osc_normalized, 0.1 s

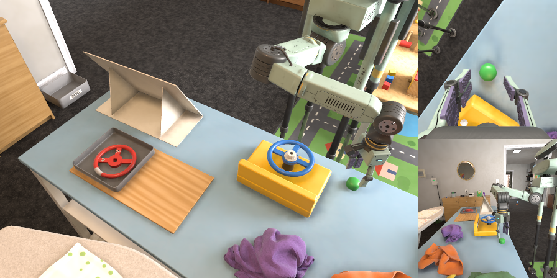R 519 339 66, 0 0 -100, 65 76 0, 63. Base. Camera 1266 413 890, -48 -48 -74, -69 72 -2

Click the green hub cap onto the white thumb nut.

[0.003, -0.001, -0.022, 0.000, 0.000, 0.000, -0.04, 0.000, 0.000, 0.000]
